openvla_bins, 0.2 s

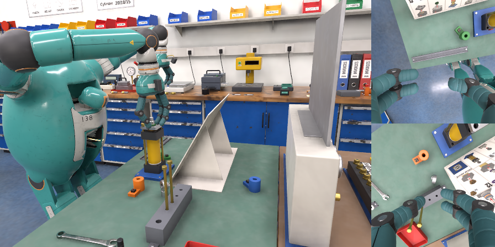R -96 -4 800, 6 95 31, 72 -26 64, 24, tips 0 -21 145, 12 20 146, -12 20 147. L -108 -177 1233, 4 96 27, -56 24 -79, 41, tips 0 30 129, 12 -28 130, -12 -28 130. Base. Camera 457, -4 -96 -26

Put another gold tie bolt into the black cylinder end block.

141 136 98 128 181 146 48 128 128 128 128 128 128 128 128 128 128 128 128 128 128 128 83 128 128 128 128 128 128 128 128 128 128 128 128
